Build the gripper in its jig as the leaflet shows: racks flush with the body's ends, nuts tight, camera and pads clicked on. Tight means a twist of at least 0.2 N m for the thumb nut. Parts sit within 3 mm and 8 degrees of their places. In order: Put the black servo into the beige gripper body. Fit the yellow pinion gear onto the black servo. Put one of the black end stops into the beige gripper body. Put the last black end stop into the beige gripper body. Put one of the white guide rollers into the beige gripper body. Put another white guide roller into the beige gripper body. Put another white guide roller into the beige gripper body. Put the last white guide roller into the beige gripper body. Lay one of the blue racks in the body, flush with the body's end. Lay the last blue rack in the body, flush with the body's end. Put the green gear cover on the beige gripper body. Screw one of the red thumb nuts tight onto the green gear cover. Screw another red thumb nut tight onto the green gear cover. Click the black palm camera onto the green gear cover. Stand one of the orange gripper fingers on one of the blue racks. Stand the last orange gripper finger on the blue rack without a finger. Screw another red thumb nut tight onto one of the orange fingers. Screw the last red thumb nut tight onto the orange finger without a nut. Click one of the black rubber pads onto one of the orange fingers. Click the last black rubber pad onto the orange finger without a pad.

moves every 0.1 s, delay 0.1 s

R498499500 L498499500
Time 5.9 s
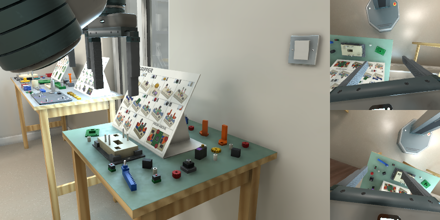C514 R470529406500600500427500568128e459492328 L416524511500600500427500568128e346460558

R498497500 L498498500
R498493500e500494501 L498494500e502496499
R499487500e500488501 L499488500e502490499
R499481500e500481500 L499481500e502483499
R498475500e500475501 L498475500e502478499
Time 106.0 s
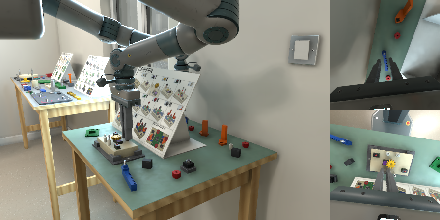C514 R467580461500600501444500583011e530485411 L519577540500600499446500416030e437486548

R499501499
hold
hold
R499499499
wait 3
R499499499500500500510
R499499499500500500507
hold
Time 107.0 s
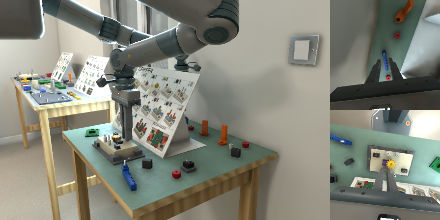C514 R467580461500600500444500583020e530485411 L519577539500600499446500416030e437486548

hold
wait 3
R499497500
R499493500
R499486500
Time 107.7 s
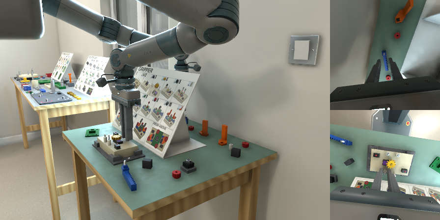C514 R467579461500600500444500583018e530484411 L519577540500600499446500416030e437486548

R499480499
R500475499
R503473496500499500510
R509474490
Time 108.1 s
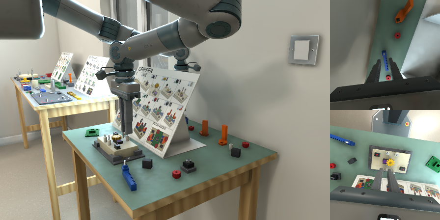C514 R467572461500600501444500583028e532480411 L519577540500600499446500416030e437486548

R518475483
R531477474
R541477467
R549477464
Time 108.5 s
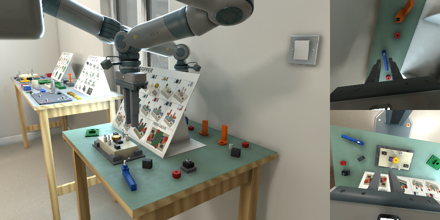C514 R476564454500600501443499582028e537472400 L519577540500600499446500416030e437486548

R554477465500499500500e517461436
R557476468
R560476474
R562476480
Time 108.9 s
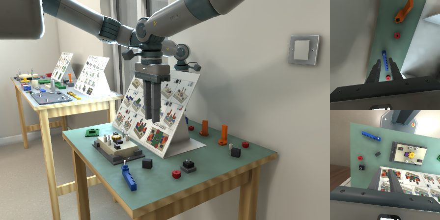C514 R495557443500600501442499582028e542459378 L519577539500600499446500416030e437486548

R564479487499499499500
R565482495
R566487503
R566492511500499500500e500487494
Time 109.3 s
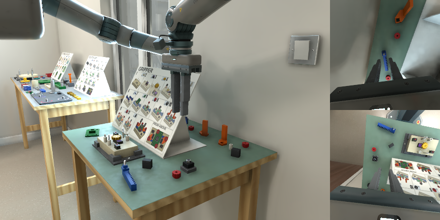C514 R517551440500600500442500581028e542451365 L519577539500600500446500416030e437486548

R566496519e501491508
R564499526500499499500
R559503531500499499500
R553512533
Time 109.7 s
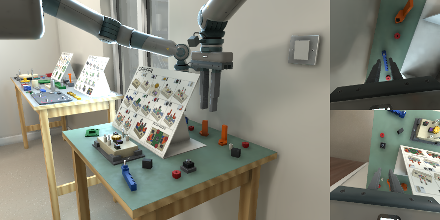C514 R539550447499600500441499581028e543449369 L519577539500600500446500416030e437486548

R544524532
R534540527
R526550522
R519555518
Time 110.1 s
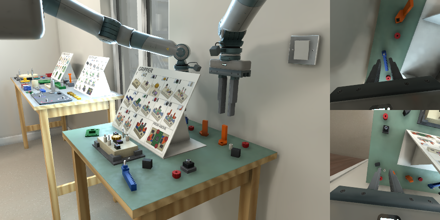C514 R552561457499600500440499580028e542457380 L519577539500600499446500416030e437486548

R514551515
R510544512
R506535508
R503526505
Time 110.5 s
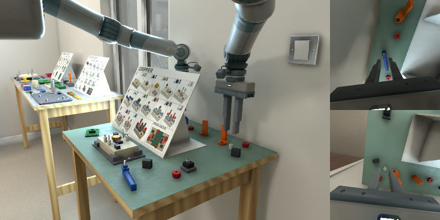C514 R557577461499600500440499580028e540467388 L519577539500600499446500416030e437486548

R501518503500499499500
R500511502e497506511
R499506501e498504508
hold
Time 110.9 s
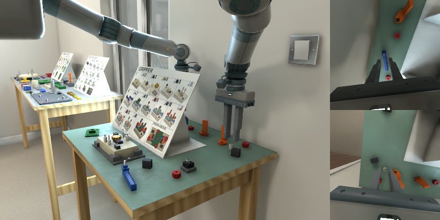C514 R558582462500600500440500580028e539470391 L519577539500600500446500416030e437486548

hold
hold
R499501499
R499503499
R498507498
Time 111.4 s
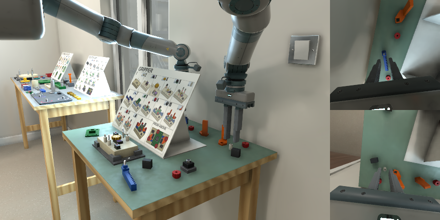C514 R558583462500600500440500580028e539470391 L519577539500600499446500416030e437486548

R498510498
R498512499
R499512500
R499510500
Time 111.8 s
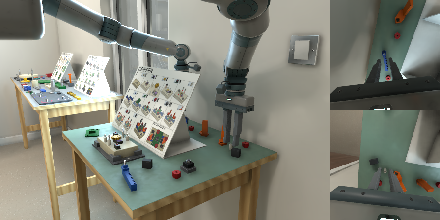C514 R558587462500600500440500580028e538473392 L519577539500600499446500416030e437486548

R499508499
hold
hold
R499499500
